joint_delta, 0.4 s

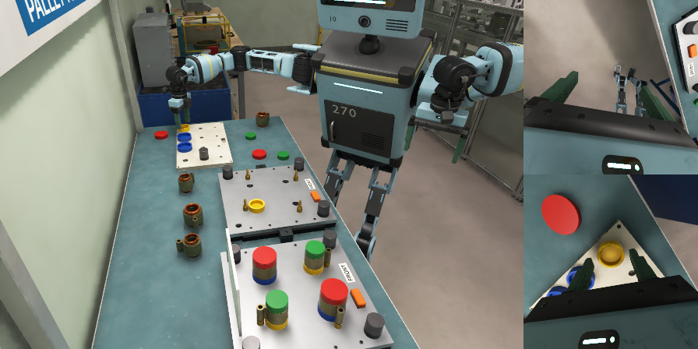R joints 124 100 -105 82 -91 86 -123, 308 -705 932, 0 0 -100, -96 -26 0, 64. L joints -5 123 46 123 122 -85 52, 373 294 1127, 0 0 -100, 0 -100 0, 110. Torso joints 442. Base. Camera 1296 372 1589, -69 -46 -55, -55 83 0

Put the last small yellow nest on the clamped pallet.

R480493476491511457498500 B500500500
